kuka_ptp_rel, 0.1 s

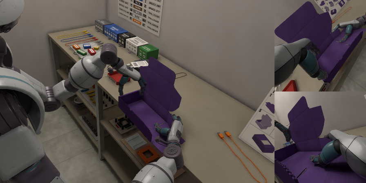R joints 37 31 -19 91 105 -32 -20, 756 -131 862, 17 87 -45, 90 5 43, 57, tips 46 26 152, 29 105 155, 6 103 155. L joints 52 17 -21 117 29 -98 8, 684 76 968, 1 0 -100, -89 46 -1, 87, tips 21 -5 153, 30 -112 155, 6 -112 154. Torso joints 480. Base. Camera 68 -759 1697, 51 65 -57, 81 -58 6

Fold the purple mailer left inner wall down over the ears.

R: GRIP(71.1)
L: PTP_REL {A1 0.63, A2 0.32, A3 -0.11, A4 -1.28, A5 2.81, A6 0.85, A7 -3.37}
L: GRIP(68.1)
L: SET_thumb({thumb_x 0.0, thumb_y -3.9, thumb_z 0.0})
L: SET_index({index_x 0.0, index_y 3.6, index_z 0.0})
L: SET_middle({middle_x 0.0, middle_y 3.9, middle_z 0.0})
